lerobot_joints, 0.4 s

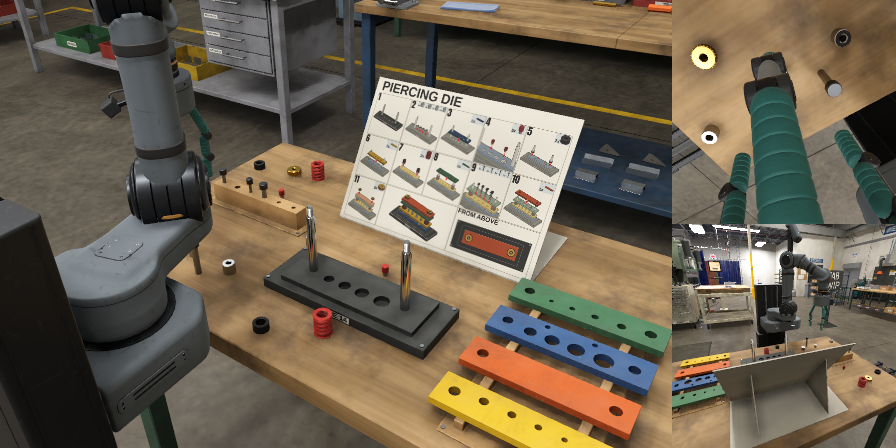R joints -14 -34 -8 129 -19 70 19, 356 193 163, 0 0 -100, 16 -99 0, 97. Torso joints 758. Base. Camera -295 -628 686, 69 50 -53, 57 -82 -3
{"j1.pos": -13.7, "j2.pos": -33.9, "j3.pos": -8.4, "j4.pos": 128.6, "j5.pos": -19.5, "j6.pos": 70.1, "j7.pos": 18.9, "grip.pos": 76, "t1.pos": 757.7, "forward.pos": 0.0, "left.pos": 0.0, "turn_left.pos": 0.0}

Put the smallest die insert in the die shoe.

{"j1.pos": -13.5, "j2.pos": -33.2, "j3.pos": -1.1, "j4.pos": 142.7, "j5.pos": -11.3, "j6.pos": 43.7, "j7.pos": 23.2, "grip.pos": 30, "t1.pos": 757.8, "forward.pos": 0.0, "left.pos": 0.1, "turn_left.pos": 0.0}
